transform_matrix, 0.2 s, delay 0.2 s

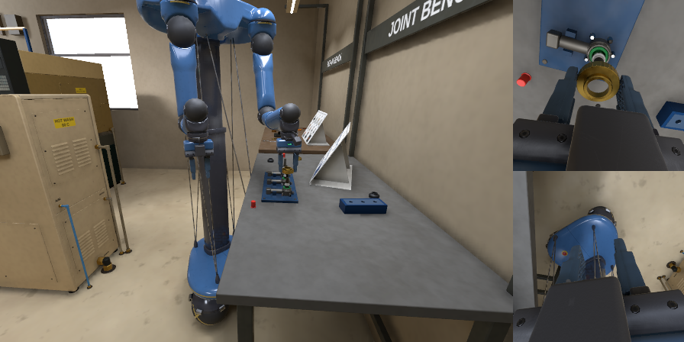R 364 -318 147, 0 0 -100, -34 -94 0, 38. L 470 21 127, 0 0 -100, 62 79 0, 49. Base. Camera 1101 -675 424, -73 61 -31, 64 77 0
right matrix: 0.939 -0.345 -0.002 0.364 -0.345 -0.939 -0.001 -0.318 -0.001 0.001 -1.000 0.147; gripper: 0.038
left matrix: -0.788 0.615 0.002 0.470 0.615 0.788 0.002 0.021 -0.001 0.003 -1.000 0.127; gripper: 0.049
base: 0.000 0.000 0.000

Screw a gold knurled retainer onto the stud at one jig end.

right matrix: 0.939 -0.345 -0.002 0.364 -0.345 -0.939 -0.001 -0.318 -0.001 0.001 -1.000 0.148
left matrix: -0.788 0.616 0.003 0.470 0.616 0.788 0.001 0.021 -0.001 0.003 -1.000 0.074; gripper: 0.039
